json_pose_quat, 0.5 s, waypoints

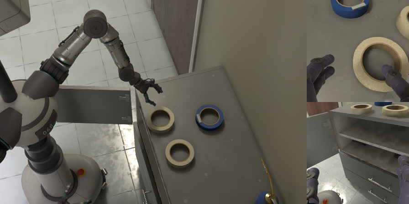R 304 -119 856, 16 93 -32, 99 -17 2, 83, tips 0 -50 96, 8 49 97, -8 49 97. L 362 353 892, 72 10 -68, 14 -99 0, 52, tips 0 32 96, 8 -31 97, -8 -31 97. Camera 775 -437 2358, -24 45 -86, 88 48 0
{"right": {"position": [0.304, -0.119, 0.856], "rotation": [0.371, -0.616, -0.529, -0.451], "gripper": 0.083, "thumb": [0.000, -0.050, 0.096], "index": [0.008, 0.049, 0.097], "middle": [-0.008, 0.049, 0.097]}, "left": {"position": [0.362, 0.353, 0.892], "rotation": [0.029, -0.915, -0.066, -0.397], "gripper": 0.052, "thumb": [0.000, 0.032, 0.096], "index": [0.008, -0.031, 0.097], "middle": [-0.008, -0.031, 0.097]}}

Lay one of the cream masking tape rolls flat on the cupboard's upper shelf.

{"right": {"position": [0.304, -0.119, 0.850]}, "left": {"position": [0.363, 0.352, 0.887], "rotation": [0.029, -0.915, -0.065, -0.397], "gripper": 0.053, "index": [0.008, -0.030, 0.097], "middle": [-0.008, -0.030, 0.097]}}
